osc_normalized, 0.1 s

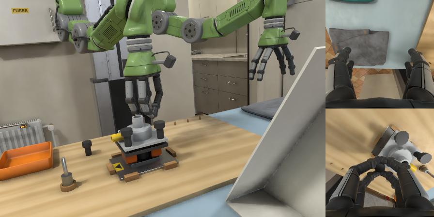R 534 -99 123, 0 0 -100, 59 -81 0, 0, tips 19 -4 145, 18 5 146, -18 4 145, -18 -4 145. L 478 386 153, 0 0 -100, 0 -100 0, 126, tips 18 74 147, 18 -74 147, -18 -74 147, -18 74 147. Base. Camera 1091 -290 280, -89 38 -25, 41 91 -9

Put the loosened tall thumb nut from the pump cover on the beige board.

[-0.002, -0.001, 0.023, 0.000, 0.000, 0.000, 1.00, 0.000, 0.000, 0.000, 0.000, 0.000, 0.000, 0.000, 0.000, 0.000, 0.000, 0.000, 0.000, 0.000, 0.000, 0.000, 0.000, 0.000, 0.000, -1.00, 0.000, 0.000, 0.000, 0.000, 0.000, 0.000, 0.000, 0.000, 0.000, 0.000, 0.000, 0.000, 0.000, 0.000, 0.000]
